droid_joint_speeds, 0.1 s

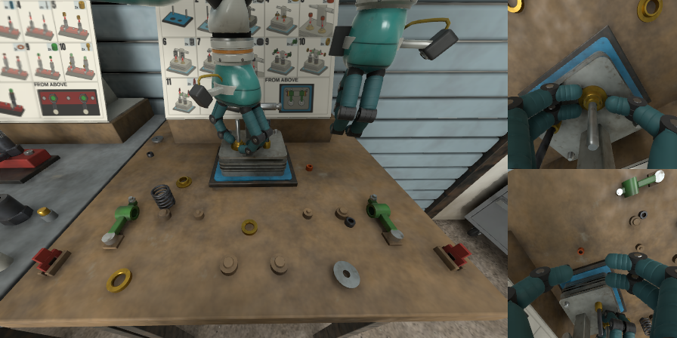R joints 80 52 -69 100 86 -88 -100, 459 -146 120, -1 1 -100, -96 28 1, 33, tips 0 -29 130, 12 21 131, -12 21 130. L joints 80 29 -70 80 77 -87 -62, 486 30 65, 0 0 -100, 61 79 0, 24, tips 0 22 129, 12 -19 131, -12 -19 131. Torso joints 485. Base. Head 0 40. Camera 193 0 251, 77 0 -64, 0 -100 0

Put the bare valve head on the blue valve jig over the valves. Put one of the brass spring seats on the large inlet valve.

[-0.03, -0.08, -0.03, -0.13, -0.05, 0.04, -0.06, 0.79, 0.000, 0.014, -0.002, 0.000, 0.000, 0.000, 0.000, 0.000, 0.000, 0.00, 0.00, 0.00, 0.00, 0.00, 0.00, 0.00, 0.93, 0.000, 0.000, 0.000, 0.000, 0.000, 0.000, 0.000, 0.000, 0.000, 0.000, 0.000, 0.000, 0.00, 0.00, 0.00]
